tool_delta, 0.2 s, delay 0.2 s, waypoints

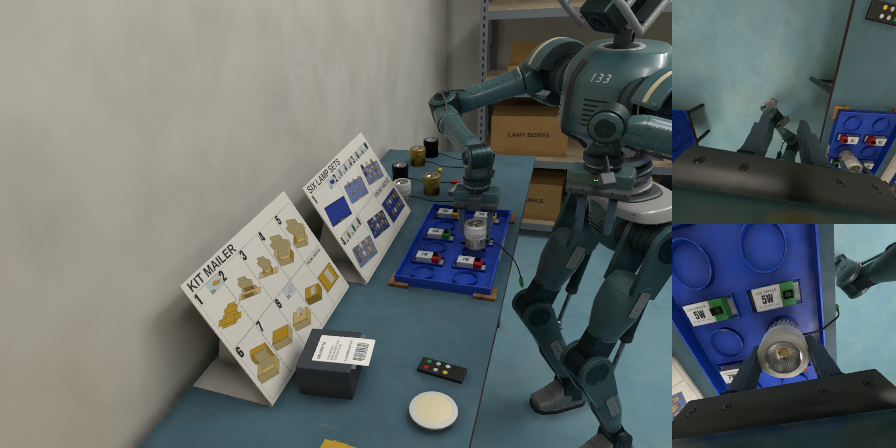R 303 726 1266, 0 100 -1, 93 0 -36, 58. L 453 548 931, 0 100 0, -85 0 53, 39. Base. Camera 1605, -5 47 88, 100 10 0

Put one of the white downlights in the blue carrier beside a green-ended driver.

R497498511500500500495 L500500500500500501500 B500500500
